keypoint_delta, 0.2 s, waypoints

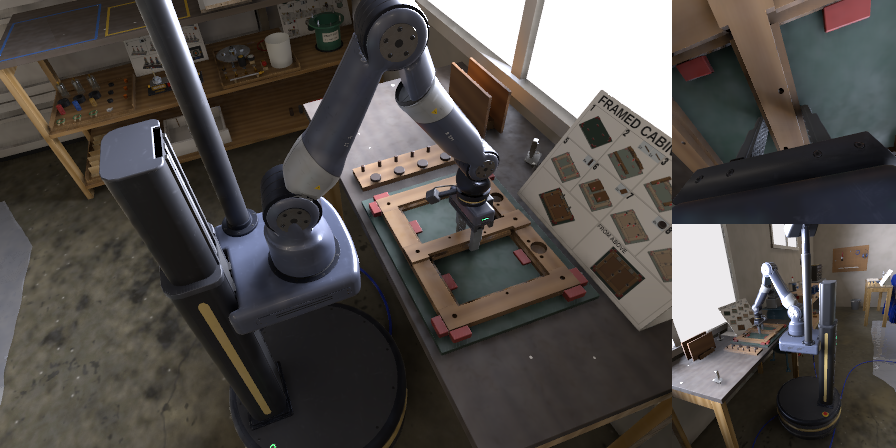R 224 814 671, 3 100 -7, -31 7 95, 50. Base. Camera 846, -8 74 67, 99 10 0

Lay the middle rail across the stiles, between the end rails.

R502500497493503516499498498 B500500500
